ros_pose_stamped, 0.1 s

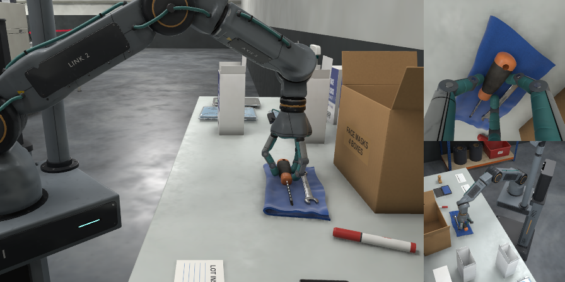R 345 558 31, 3 -4 -100, 77 64 0, 43, tips 0 -29 146, 25 15 146, -25 15 146. Camera 850 -160 380, -70 65 -30, 68 74 0
pose: {position: {x: 0.3449, y: 0.5576, z: 0.0311}, orientation: {x: 0.424, y: 0.905, z: -0.012, w: 0.023}}
gripper: {position: 0.0431}
thumb: {thumb_x: 0.0000, thumb_y: -0.0295, thumb_z: 0.1464}
index: {index_x: 0.0254, index_y: 0.0151, index_z: 0.1462}
middle: {middle_x: -0.0254, middle_y: 0.0153, middle_z: 0.1461}

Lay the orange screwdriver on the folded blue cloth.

pose: {position: {x: 0.3433, y: 0.5580, z: 0.0640}, orientation: {x: 0.424, y: 0.905, z: -0.012, w: 0.023}}
gripper: {position: 0.0430}
thumb: {thumb_x: 0.0000, thumb_y: -0.0297, thumb_z: 0.1464}
index: {index_x: 0.0256, index_y: 0.0143, index_z: 0.1462}
middle: {middle_x: -0.0269, middle_y: 0.0157, middle_z: 0.1463}
